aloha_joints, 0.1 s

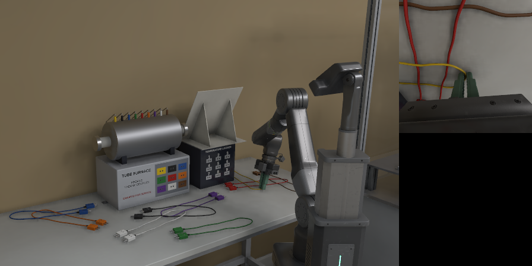R joints -15 40 81 15 66 -121, 534 114 15, -17 20 -97, -78 -63 0, 5. Torso joints 330. Base. Camera -1393 466 781, 97 -3 -25, -2 -100 1
[-0.256, 0.692, 1.417, 0.262, 1.158, -2.113, 0.05, 0.330, 0.000, 0.000, 0.000]

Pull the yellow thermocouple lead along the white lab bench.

[-0.256, 0.692, 1.417, 0.262, 1.158, -2.113, 0.00, 0.330, 0.000, 0.000, 0.000]
